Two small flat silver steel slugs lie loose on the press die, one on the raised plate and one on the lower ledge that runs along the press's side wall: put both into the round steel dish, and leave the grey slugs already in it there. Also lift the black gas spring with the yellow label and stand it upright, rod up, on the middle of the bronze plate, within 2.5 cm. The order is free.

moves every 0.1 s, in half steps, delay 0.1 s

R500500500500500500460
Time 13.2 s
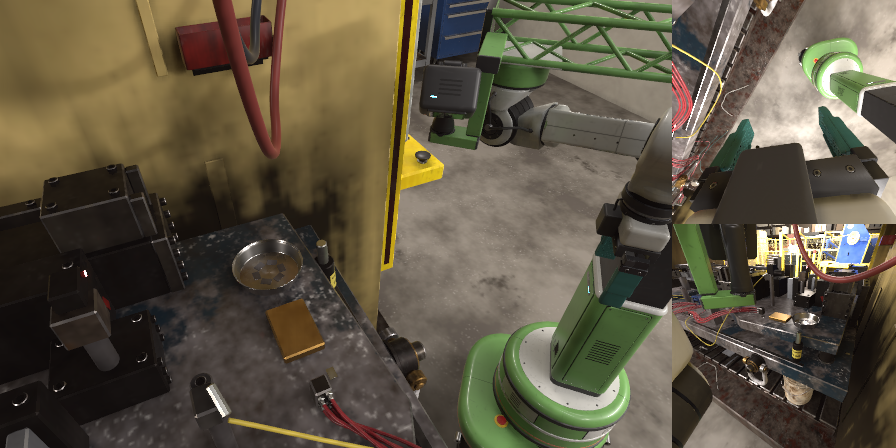C540 R603627370500600500534500594094e654602425

R486506501500496500460e495498496
R465514502500490503460e491488495
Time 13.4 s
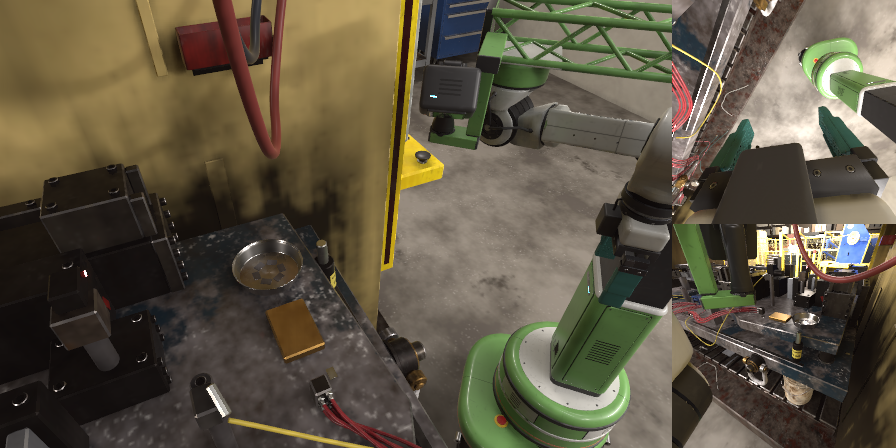C540 R603627370500600500534500594094e654602425

R436524502499484504500e484474494
R415532502501478506500e473478486
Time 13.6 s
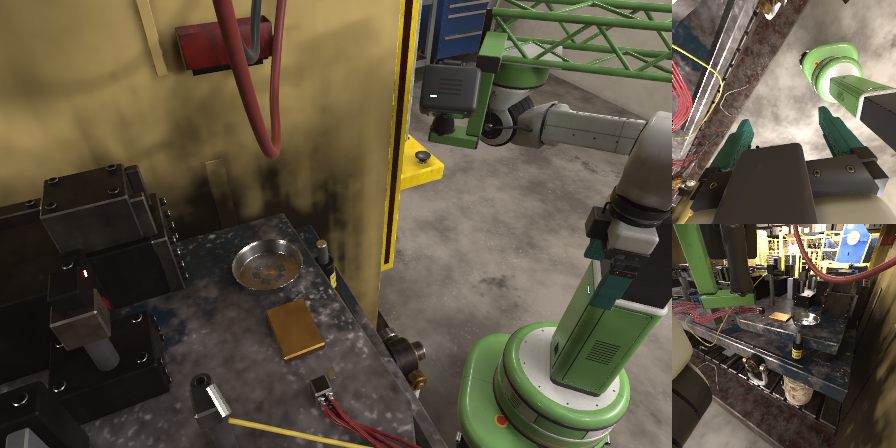C540 R598629370499600500529500596091e653601424

R401536504499474507463e463498472
R395540504499470507500e458514466
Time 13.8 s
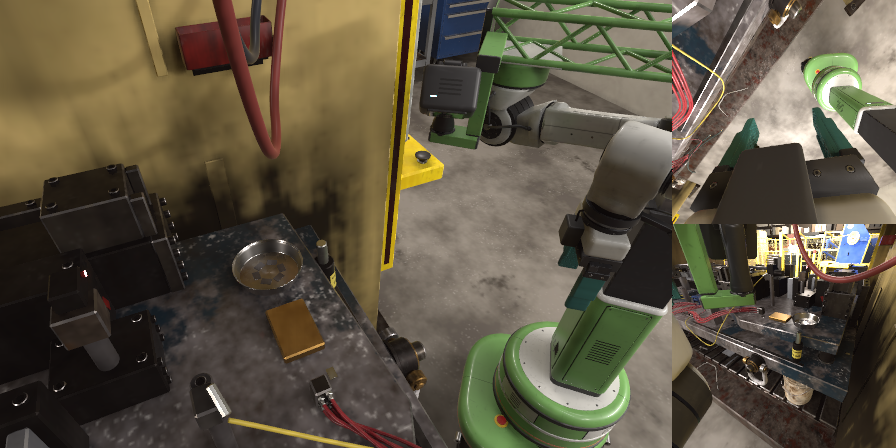C540 R588633370497600500521501598073e651599423

R394540506499470507500e451516462
R394540506499472507500e448518462
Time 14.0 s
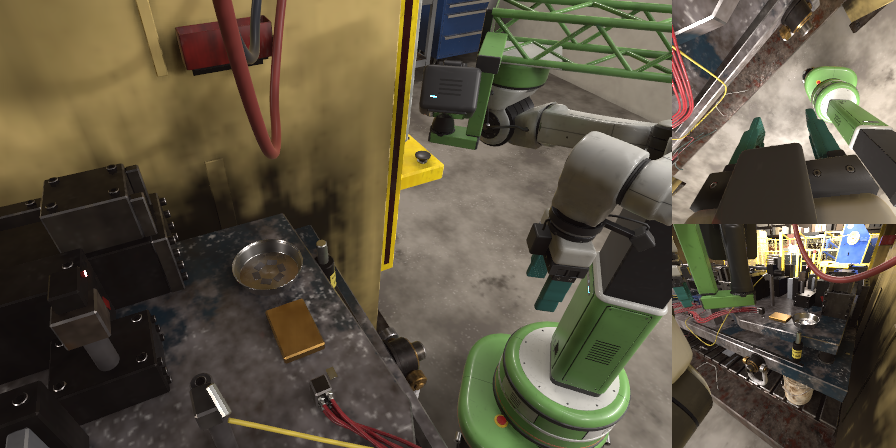C540 R577637371495600499510501599055e646600419

R395540504499472507500e447520464
R395542504499472507500e441518464
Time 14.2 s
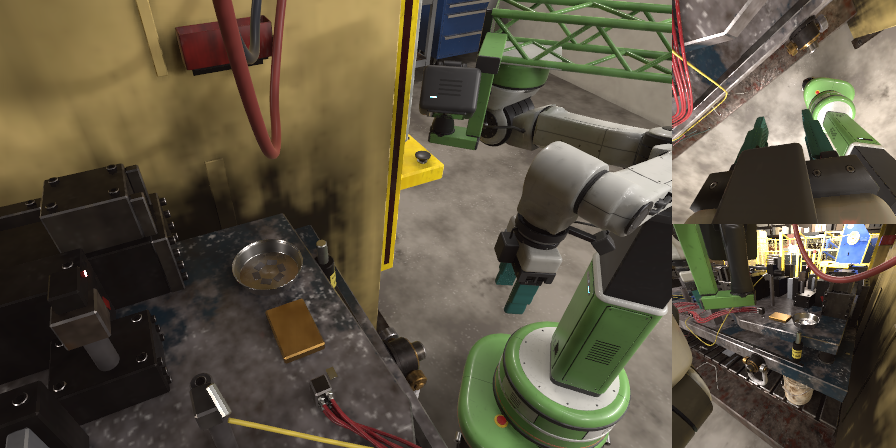C540 R566641371493600498500502600050e641601415

R394540503499472507500e437516466
R394540503498470509500e437518469
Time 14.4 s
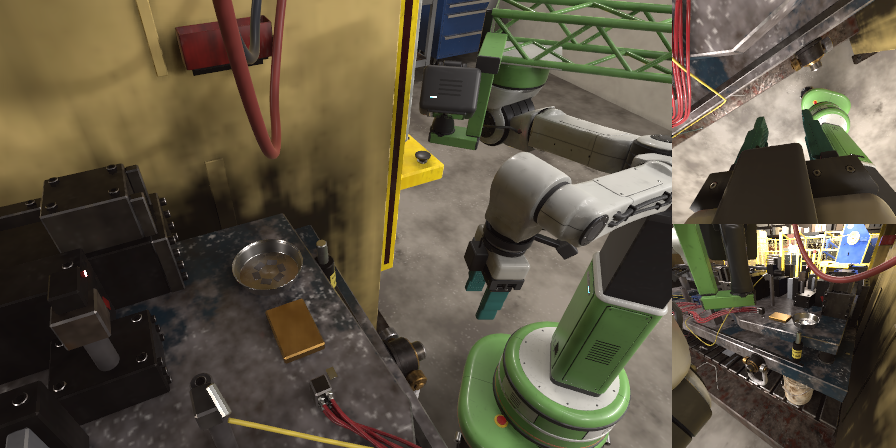C540 R555646372491600497490502599050e634603411

R397540503498470509500e435530469
R398540504499472507500
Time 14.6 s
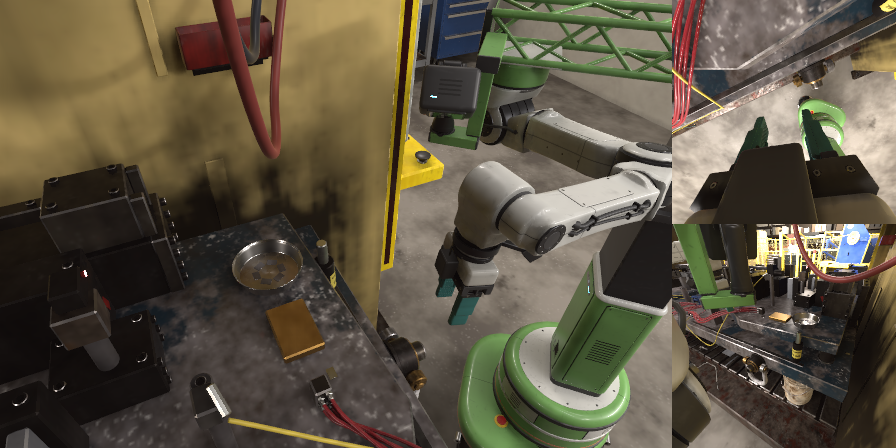C540 R544650372488599496479502598050e627605408

R407534503499476507500
R419530503501478506500
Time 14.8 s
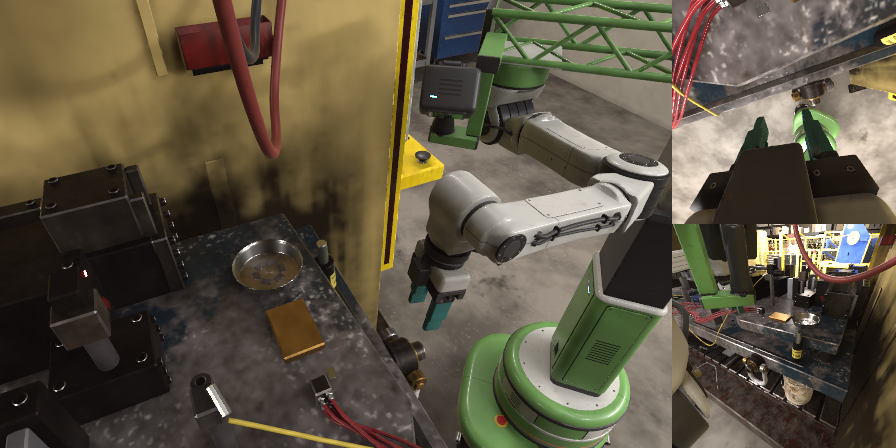C540 R533654373487599495469501595050e620609405

R442522501499482504500
R457516501499488504500
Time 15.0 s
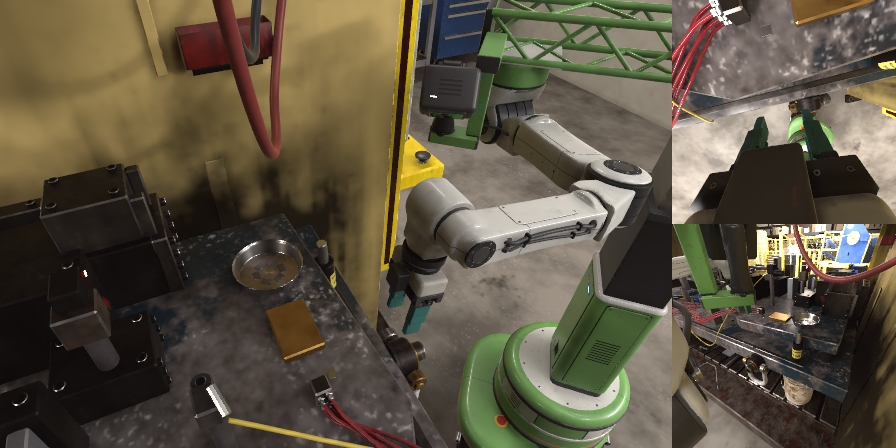C540 R526657373485599494462500592050e613611403

R476508501
hold
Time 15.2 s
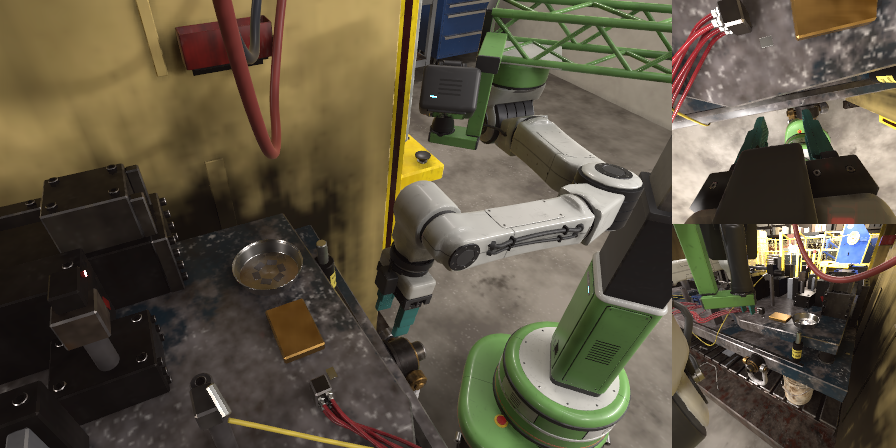C540 R522659373484598493458500591050e609612402

R499500502500500500500
hold
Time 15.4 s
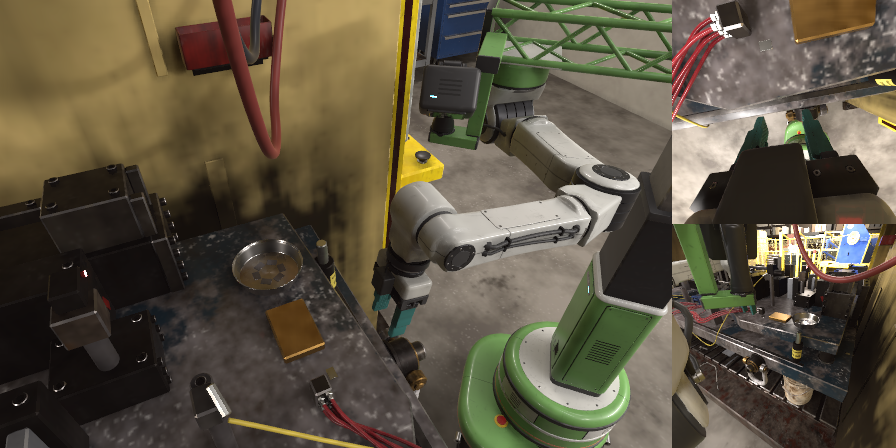C540 R521659373484598493458500591050e608612402

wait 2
Re497520497
Re494544495
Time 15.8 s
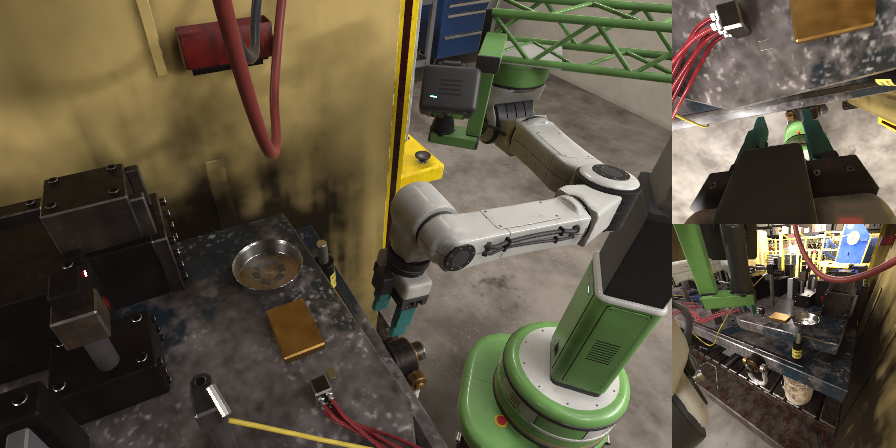C540 R521659373484598493458500591050e608612402

Re487564494
hold
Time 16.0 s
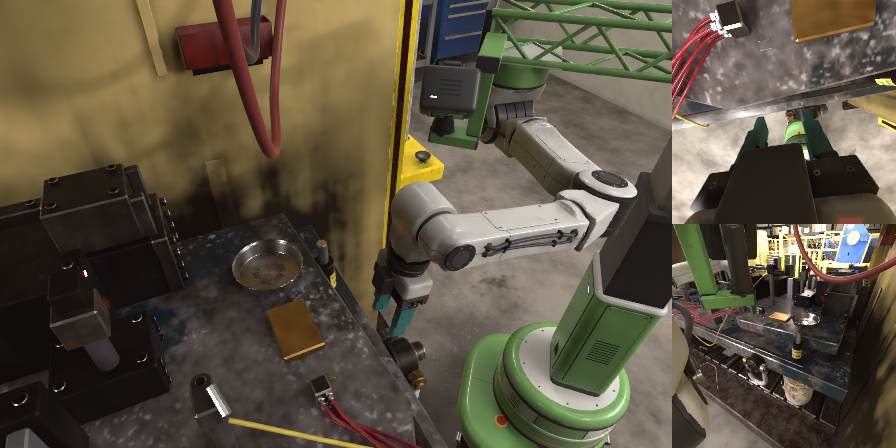C540 R521659373484598493458500591050e608617402

hold
hold
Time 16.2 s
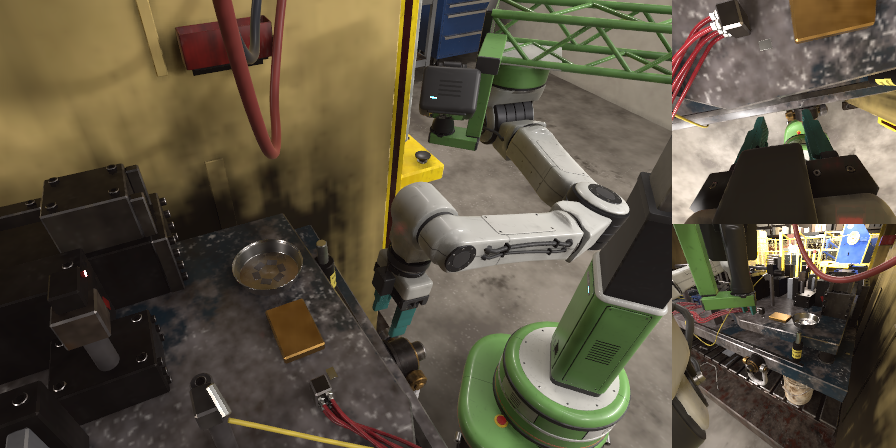C540 R521659373484598493458500591050e607622401

R500500500
hold
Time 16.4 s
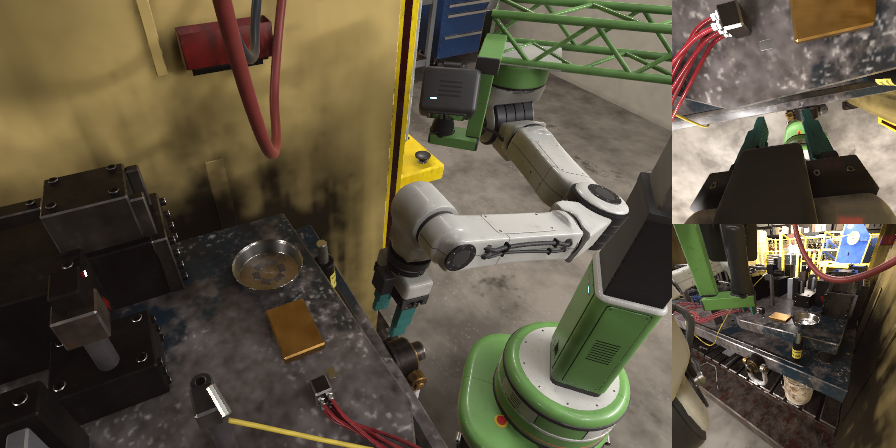C540 R521659373484598493458500591050e607622401

hold
R485506490501500498486
R469512477502500494500
